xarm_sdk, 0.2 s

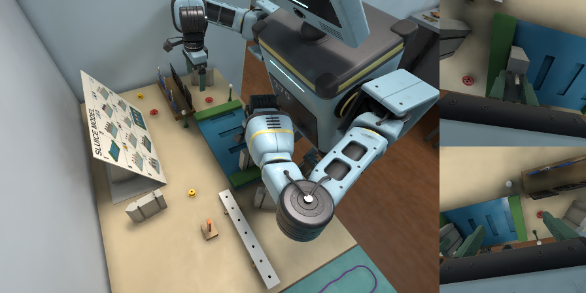R 364 -243 236, 2 0 -100, 0 -100 0, 110. L 282 66 111, -1 1 -100, 0 -100 -1, 26. Base. Camera 604 441 757, -28 -54 -79, -90 44 1
right.set_servo_cartesian([364.0, -242.7, 236.4, -179.9, -0.9, 0.0])
right.set_gripper_position(850)
left.set_servo_cartesian([281.9, 66.1, 110.9, -179.3, 0.5, 0.1])
left.set_gripper_position(198)
base.move(0.0, 0.0, 0.0)

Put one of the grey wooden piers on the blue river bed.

right.set_servo_cartesian([364.1, -242.6, 236.4, -179.9, -0.9, 0.0])
left.set_servo_cartesian([279.8, 64.1, 106.9, -179.6, 0.8, 0.1])
left.set_gripper_position(2)
base.move(-0.2, -0.1, 0.0)
